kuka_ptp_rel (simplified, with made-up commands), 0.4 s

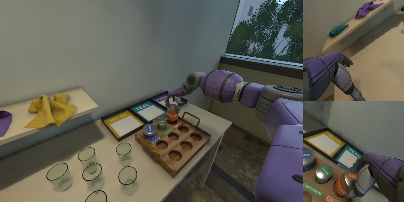R joints 91 80 -67 73 92 -49 -10, 533 -550 934, 0 0 -100, 100 -1 0, 55, tips 14 10 124, 24 80 126, 6 80 125, -10 43 56. L joints 15 55 46 120 67 -94 3, 384 454 1003, 0 0 -100, -100 1 0, 96, tips 15 12 123, 21 -106 124, 4 -106 125, -13 -107 122. Torso joints 415. Base. Head -41 29. Camera 160 -60 1322, 65 -58 -49, -66 -75 0

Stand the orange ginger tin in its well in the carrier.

R: PTP_REL {A1 -1.53, A2 -0.57, A3 -0.38, A4 -0.66, A5 0.40, A6 1.92, A7 -0.43}
R: GRIP(40.3)
L: PTP_REL {A1 0.01, A2 0.02, A3 -0.05, A4 -0.02, A5 -0.01, A6 0.02, A7 0.02}
